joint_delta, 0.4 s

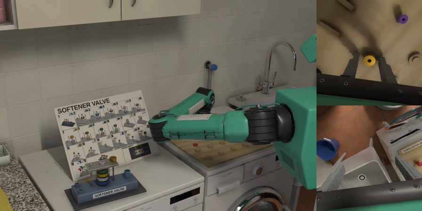R joints 82 67 -62 122 98 -109 56, 461 -333 215, 0 0 -100, 0 100 0, 110. L joints 68 44 -71 97 -105 95 4, 607 238 26, 0 -1 -100, -73 -69 1, 42. Torso joints 608. Base. Camera -1030 911 869, 90 -25 -37, -26 -97 2

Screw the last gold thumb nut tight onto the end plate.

L500499498502495499503470 B500500500
